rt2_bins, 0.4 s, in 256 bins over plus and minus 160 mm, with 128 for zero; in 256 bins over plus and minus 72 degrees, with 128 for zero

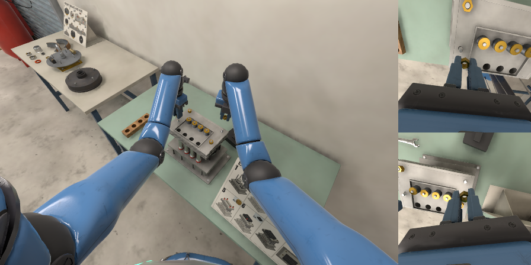R 658 -4 343, 13 4 -99, -16 -98 -6, 16. L 680 210 296, 0 0 -100, -51 -86 0, 16. Base. Camera 107 15 924, 61 10 -79, 17 -99 0

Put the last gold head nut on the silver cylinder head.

0 128 128 128 128 128 128 255 128 128 128 128 128 128 254 135 138 127
